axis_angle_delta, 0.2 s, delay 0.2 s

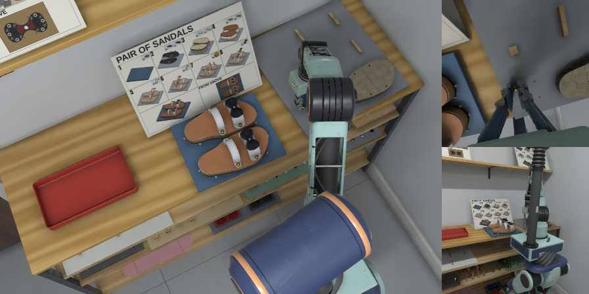R 462 -223 39, 0 0 -100, -3 -100 0, 12. Base. Camera -124 277 1428, 38 -13 -92, -44 -90 -5

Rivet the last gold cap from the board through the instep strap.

position: 0.1 3.5 4.5; rotation: 0.57 0.72 -0.39 0.1; gripper: 0.7
base: 0.0 0.0 0.0
